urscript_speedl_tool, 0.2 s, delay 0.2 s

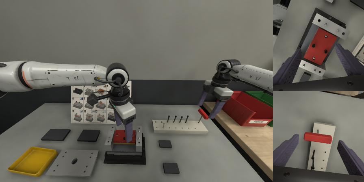R 412 376 409, 0 100 0, -1 0 -100, 97. L -57 357 256, 0 100 0, -56 0 83, 84. Base. Camera 527, 0 51 86, 100 0 0

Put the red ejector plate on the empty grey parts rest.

speedl(in_tool([0.000, 0.000, 0.000, 0.00, 0.00, 0.00]), a=5) # right
rq_move(61) # right
speedl(in_tool([-0.003, 0.009, 0.023, 0.00, 0.00, 0.99]), a=5) # left
rq_move(87) # left
set_base([0.000, 0.000, 0.00])
